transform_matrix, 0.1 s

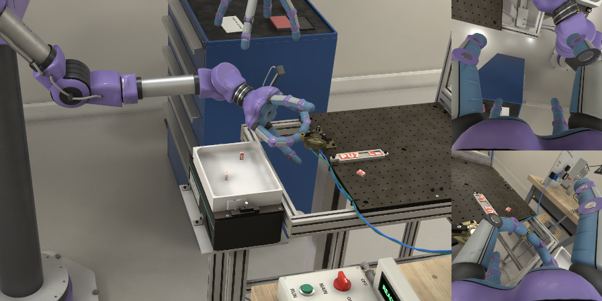R 842 -309 97, 75 -62 -24, -67 -68 -30, 5, tips 0 -12 162, 121 0 174, 0 13 162, -121 0 175. L 737 -31 270, 0 0 -100, -37 -93 0, 195, tips 0 110 179, 110 0 179, 0 -110 179, -110 0 179. Camera 494 -1884 1105, 8 83 -55, 100 -6 5
right matrix: -0.022 -0.666 0.745 0.842 -0.387 -0.682 -0.621 -0.309 0.922 -0.302 -0.243 0.097; gripper: 0.005; thumb: 0.000 -0.012 0.162; index: 0.121 0.000 0.174; middle: 0.000 0.013 0.162; ring: -0.121 0.000 0.175
left matrix: 0.929 -0.370 -0.002 0.737 -0.370 -0.929 -0.001 -0.031 -0.002 0.002 -1.000 0.270; gripper: 0.195; thumb: 0.000 0.110 0.179; index: 0.110 0.000 0.179; middle: 0.000 -0.110 0.179; ring: -0.110 0.000 0.179

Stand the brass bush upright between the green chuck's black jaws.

right matrix: 0.012 -0.644 0.765 0.850 -0.316 -0.728 -0.608 -0.301 0.949 -0.234 -0.212 0.095; gripper: 0.000; thumb: 0.000 -0.009 0.159; index: 0.122 0.000 0.174; middle: 0.000 0.009 0.160; ring: -0.122 0.000 0.174
left matrix: 0.929 -0.369 -0.003 0.737 -0.369 -0.929 -0.002 -0.031 -0.002 0.003 -1.000 0.270
